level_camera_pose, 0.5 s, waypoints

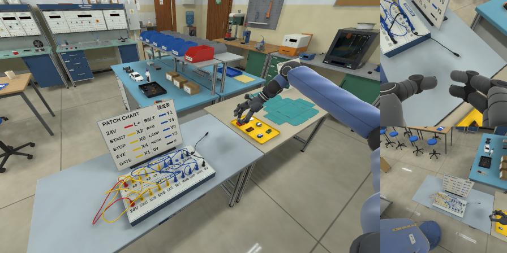R 281 549 763, -58 81 6, 8 -2 100, 22, tips 0 -23 158, 15 21 160, -15 21 160. Base. Head -13 38. Camera 751, 0 62 78, 100 0 0
R570637441442581506508498600022t500500500i500500500m500500500 B500500500 E500500

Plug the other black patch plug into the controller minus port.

R553646449471596495467495594022m500501500 B500500501
